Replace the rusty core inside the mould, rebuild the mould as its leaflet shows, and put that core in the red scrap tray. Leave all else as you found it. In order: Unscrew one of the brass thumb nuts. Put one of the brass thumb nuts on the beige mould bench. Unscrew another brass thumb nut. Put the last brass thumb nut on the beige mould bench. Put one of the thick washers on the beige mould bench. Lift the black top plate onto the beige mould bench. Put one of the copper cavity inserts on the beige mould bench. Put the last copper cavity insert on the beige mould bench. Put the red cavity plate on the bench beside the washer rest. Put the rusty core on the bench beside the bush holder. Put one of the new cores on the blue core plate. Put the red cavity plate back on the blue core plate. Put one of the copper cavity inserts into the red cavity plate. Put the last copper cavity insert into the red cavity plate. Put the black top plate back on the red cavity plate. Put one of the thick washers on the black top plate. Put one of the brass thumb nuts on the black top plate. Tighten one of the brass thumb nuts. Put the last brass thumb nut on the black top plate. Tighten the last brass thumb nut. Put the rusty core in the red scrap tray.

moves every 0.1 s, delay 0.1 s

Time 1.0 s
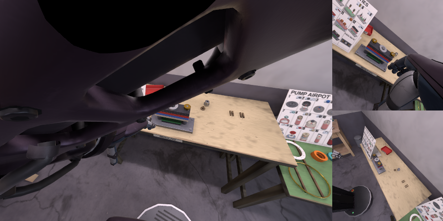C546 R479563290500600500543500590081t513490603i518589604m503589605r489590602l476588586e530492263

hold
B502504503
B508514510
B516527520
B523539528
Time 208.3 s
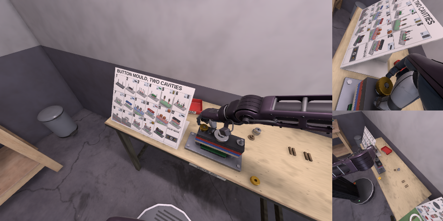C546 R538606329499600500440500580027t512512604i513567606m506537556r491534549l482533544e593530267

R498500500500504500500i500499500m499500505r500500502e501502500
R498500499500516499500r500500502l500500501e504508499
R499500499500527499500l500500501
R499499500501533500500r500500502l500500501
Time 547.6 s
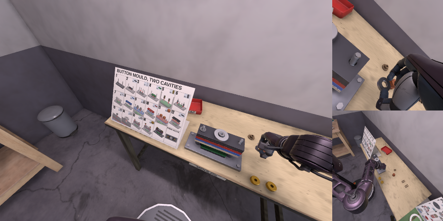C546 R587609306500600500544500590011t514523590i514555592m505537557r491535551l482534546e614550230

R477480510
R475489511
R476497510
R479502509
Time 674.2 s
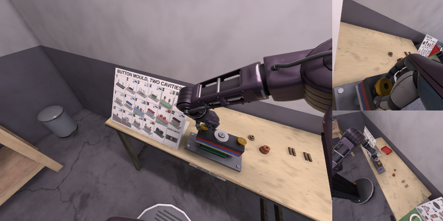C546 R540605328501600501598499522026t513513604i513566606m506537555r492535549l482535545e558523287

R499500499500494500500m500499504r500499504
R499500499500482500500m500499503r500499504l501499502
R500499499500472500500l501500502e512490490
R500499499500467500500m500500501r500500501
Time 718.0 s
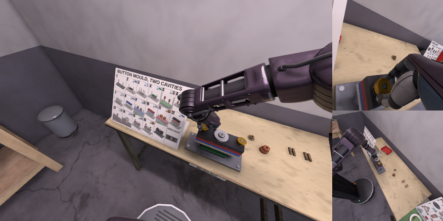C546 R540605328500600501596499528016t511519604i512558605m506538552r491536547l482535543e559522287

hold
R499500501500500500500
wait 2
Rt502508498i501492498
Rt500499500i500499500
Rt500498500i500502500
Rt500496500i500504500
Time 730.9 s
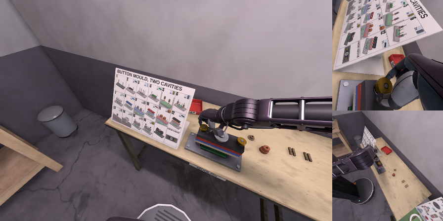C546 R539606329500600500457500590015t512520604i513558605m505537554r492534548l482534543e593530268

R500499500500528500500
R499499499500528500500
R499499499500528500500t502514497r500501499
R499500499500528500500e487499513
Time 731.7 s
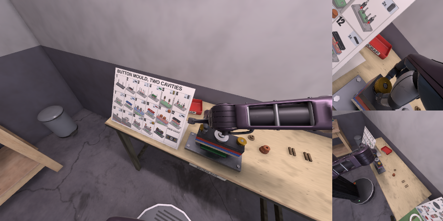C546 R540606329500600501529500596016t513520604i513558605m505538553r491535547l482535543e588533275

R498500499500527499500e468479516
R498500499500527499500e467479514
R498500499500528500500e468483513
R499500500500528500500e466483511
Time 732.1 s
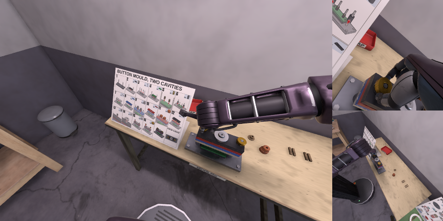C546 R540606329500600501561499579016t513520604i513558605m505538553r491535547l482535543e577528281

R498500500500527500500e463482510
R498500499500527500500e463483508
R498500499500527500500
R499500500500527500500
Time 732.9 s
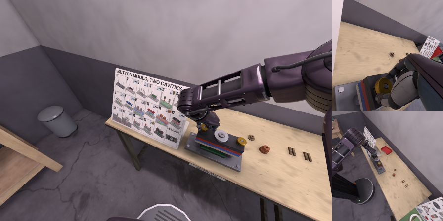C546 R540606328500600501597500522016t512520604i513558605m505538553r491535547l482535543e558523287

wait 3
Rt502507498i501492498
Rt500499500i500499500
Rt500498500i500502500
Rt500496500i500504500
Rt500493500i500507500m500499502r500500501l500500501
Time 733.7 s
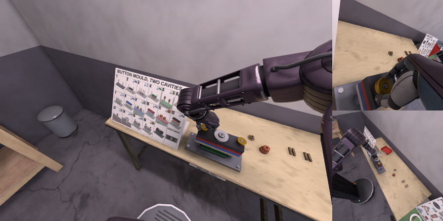C546 R540606328500600501598500521018t513518604i513559605m505538553r491535547l482535543e558523288

Rt500494500i500507500m500499506r500498503l500500503
Rt500497500i500504500m500499506r500499505l501498503
Rm500500505l501498505
R499499500500493500500m500500504r500500502
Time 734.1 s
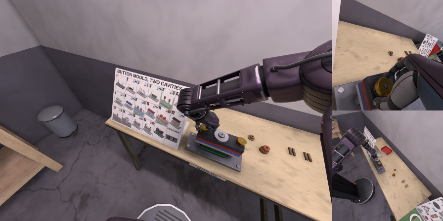C546 R540606328500600501598500521027t512512604i513567605m505536558r492534550l482535545e558523288

R499499500500482500500r500500502l500499503
R500499500500472500500
R500500499500467500500r500500502l500500501e514490489
R499500499500466499500r500500502
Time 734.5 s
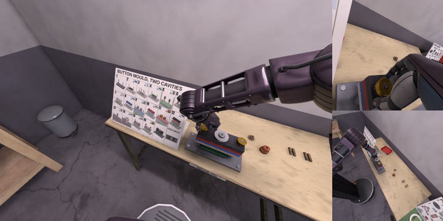C546 R540606328500600501592500540027t512512604i513567605m505536562r492534553l482533549e561522286

R498499499500466499500e523498488
R499499499500467500500e533507488
R500500499500467501500e541515487
R500500499500467500500
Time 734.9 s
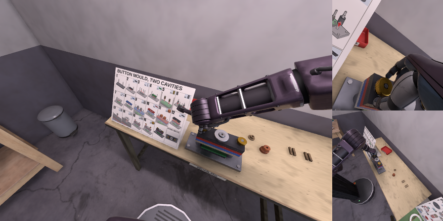C546 R540605329501600501565499576027t512512604i513567605m505536562r492534555l482533550e569521282

R500500500500467500500
R499500500500466500500
R498500500500466500500
R498499499500466500500e524507483
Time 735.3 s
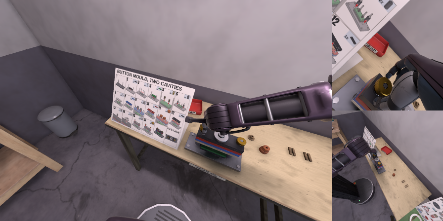C546 R540606329500600500527500596027t512512604i513567605m505536562r492534555l482533550e581524276

R499500500500467500500e524512484
R500500500500467500500e524514485
R500500500500467500500e518511488
R499499500500467500500e514510490
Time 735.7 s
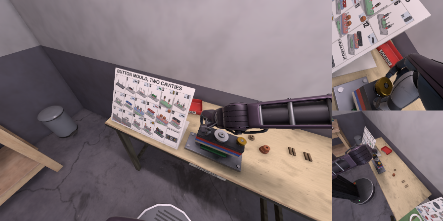C546 R539606329500600500482500598027t512512604i513567605m505536562r492534555l482533550e589527270

R498500500500466500500e508506494
R498499500500473500500
R499499501501485500500
hold
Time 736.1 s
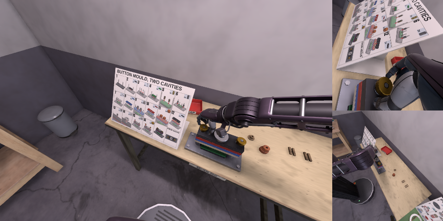C546 R538606329500600500444500583027t512512604i513567605m505536562r492534555l482533550e592530268

R499500499500499500500
Rt500505500i500495500
hold
Rt500505500i500495500
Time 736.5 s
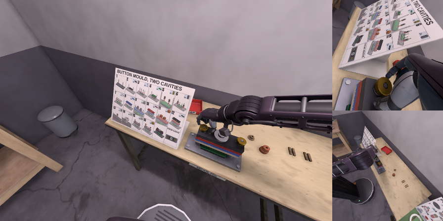C546 R539606329500600501440499580026t513513604i513566605m505536562r492534555l482533550e593530267

Rt500504500i500495500
Rt500504500i500495500
Rt500504500i500497500
Rt500501500
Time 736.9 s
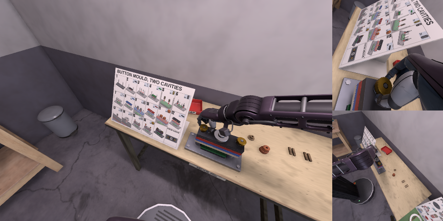C546 R538606329500600501440499580018t513518605i513560606m505536562r492534555l482533550e593530267

Rt501506499i501492498r500500499
Rt501511497i501486496m500500497r500500497l500500498
Rt501514496i502484495l501500498
Ri502485496m500500497r500500498l501500498
Rt501515497i502485496m500500497r500500498l501500498
Rr500500498
Rm500500497r500500498l500500498
hold
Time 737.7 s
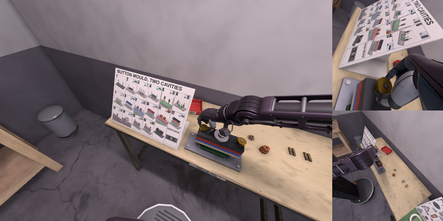C546 R538606329500600501440499580015t512520604i513558605m506537557r492534551l483533547e593530267

R499500500500502500500i502484496m500500498r500500498l500500498
R498500499500510500500e503505499
R498500499500519499500t502514496m500501498r500501498l500501498
R499500499500526500500
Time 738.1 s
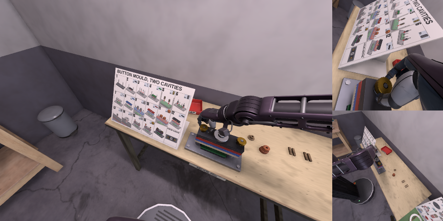C546 R539606329500600500444500583015t512520604i513559605m506537555r492534549l482533545e593530267

R499500500500528500500
R499499500500528500500
R498499500500528500500
R499499500501527500500r500501499l500501500
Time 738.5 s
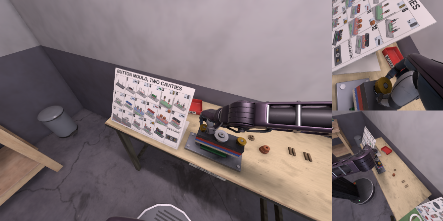C546 R539606329500600500475500597016t512520604i513559605m506538553r492534548l482534543e594534269

R499499499501527500500
R498500499500528500500
R498500499500528500500e482496516
R498500499500527500500e478489516
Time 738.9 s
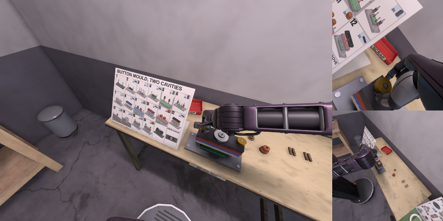C546 R539606329500600501511499599016t512520604i513558605m506538553r492535547l482535543e590536273

R498500499500527500500e473482516
R498500499499528500500e468478515
R499499499500528499500e466477514
R499499499500527499500e467482513
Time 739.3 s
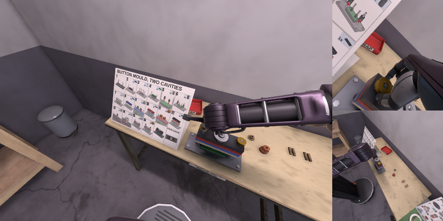C546 R539606329500600501546499589016t512520604i513558605m506538553r492535547l482535543e581530279

R499500499500527500500e468485512
R499500499500528500500e469488511
R498500499500528500500e467487509
R498500500500527500500t503515497i501485496r499501500e469490508
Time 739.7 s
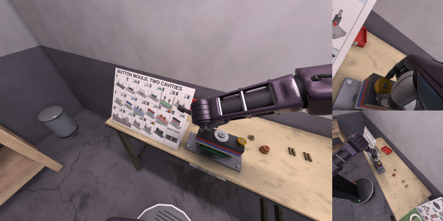C546 R540606328500600501575499567016t512520604i513558605m506538553r492535547l482535543e569524283

R498499500500527500500
R499499500500527500500
R499500500500526500500
R499500500500517500500
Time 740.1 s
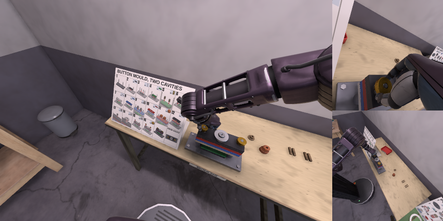C546 R540606328500600501593499536016t513520604i512558605m506538553r491536547l482535543e560522286

hold
hold
hold
hold
Rt501508498i501492498
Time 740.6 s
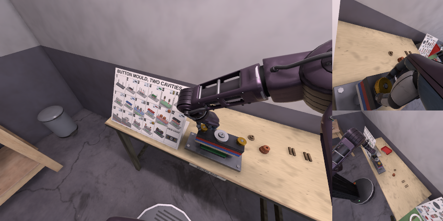C546 R540606328500600501598500521016t513520605i512558605m506538553r491536547l482535543e558523288

Rt500499500i500499500
Rt500498500i500502500
Rt500496500i500504500
Rt500493500i500508500m500499502r500500501l500500501
Rm500500505r500500503l500499503
Rt500497500i500504500m500500505r500499504
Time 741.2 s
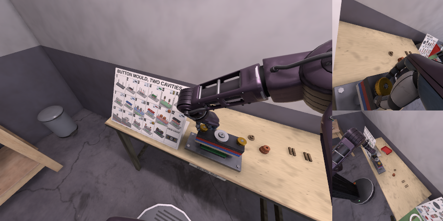C546 R540606328500600501598500521025t512513605i512565606m506537554r491536548l482535544e558524288

Rm500500505r501497504l501498503
R499500499500494500500m500500504r501498503l501499503
R499500499500482500500i500499500m500500503r500499504l501499502
R500500499500472500500m500500502e511490491
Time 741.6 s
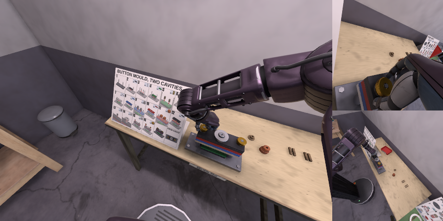C546 R540606328500600501597500526028t512512605i512567606m506537561r492533553l482533548e558523287

R500499499500467500500l500500501
R499499499500466499500l500500501
R499499499500466499500l500500501e525499489
R499500500500467500500e533507488
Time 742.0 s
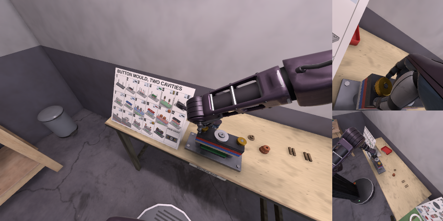C546 R540606328501600501577499564027t512512605i512566606m506537562r491533555l482533549e563520284

R499500500500467501500e540515487
R500500500500467500500
R500499499500467500500
R499500499500467500500
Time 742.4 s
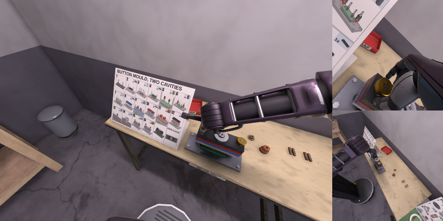C546 R539606329500600501542499591027t512512605i512566606m506537562r491533555l482532550e576524279

R498499500500467500500
R498499500500467500500e524508484
R499499500500466500500e525512484
R499500500500467500500e524514485
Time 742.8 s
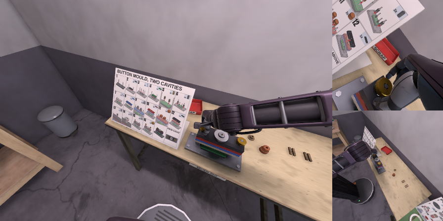C546 R539606329500600500499500600027t512512605i512566606m506537562r491533555l482532550e585525273

R500500500500467500500e518511487
R499500500500467500500e514510490
R499500500500466500500e508505494
R498499500500473500500
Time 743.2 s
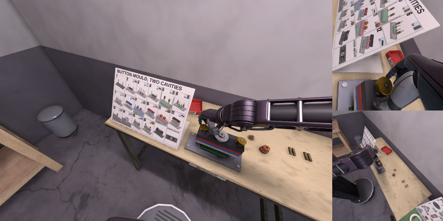C546 R539606329500600500456500590027t512512605i512566606m506537562r491533555l482532550e592529268

R499499501501485500500
hold
R499500499
Rt500505500i500494500
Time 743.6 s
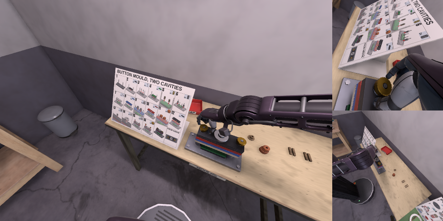C546 R539606330500600501440499580027t512512605i512566606m506537562r491533555l482532550e593529268

hold
Rt500505500i500494500
Rt500504500i500493500
Rt500504500i501493500
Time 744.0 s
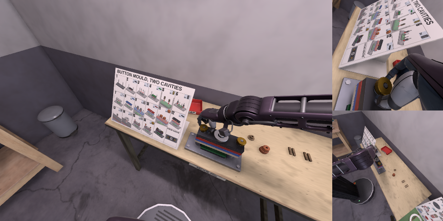C546 R538606329500600501440499580019t513517605i512561606m506537562r491533555l482532550e593529267

Rt500504500i501498500
Ri501493498
Rt501509498i502487497m500500498r500501498l500501499
Rt501514496i502482495m500500497r500500497l501500498
Rt501515496l501500498
Rm500500497r500500498l501500498
Ri503483495r500500498l500500498
Rm500500497r500500498l500500498
Rr500500498l500500498
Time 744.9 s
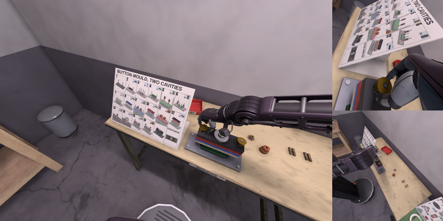C546 R539606329500600501440499580016t512519604i512558606m506537557r492534552l483533546e593529267

hold
R498500499500501500500m500500498r500500498l500501498
R498500498499509500500e503506499
R498500498499519499500e505511499
R498500499500526499500t503514497m500501498r500501499l500501499
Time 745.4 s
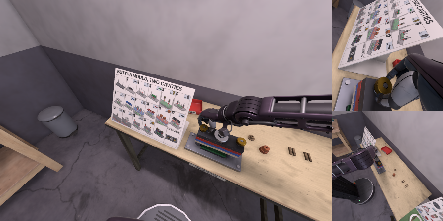C546 R538606329500600500443500582016t512520604i512558606m506537555r492533549l482534544e593530267

R498499499501528500500
R499499499501528500500
R499499499501528500500
R498500499500528500500t505514496r500501499
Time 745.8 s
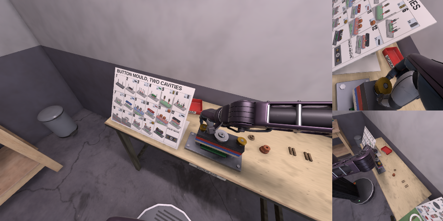C546 R539606329500600500475500597016t511520604i513558606m506538553r492534548l482535543e594534268

R498500499500528500500
R498499499500528500500
R498499499500528500500e482493515
R497499499500528500500e478488516
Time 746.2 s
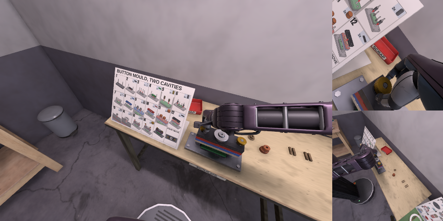C546 R539606329500600500511500599016t513519604i513558606m506538553r492535547l482535543e590536273

R497499499500527500500e472481517
R498500499500527499500e468478516
R498499500500528499500e465477515
R498499500500528500500e467482513
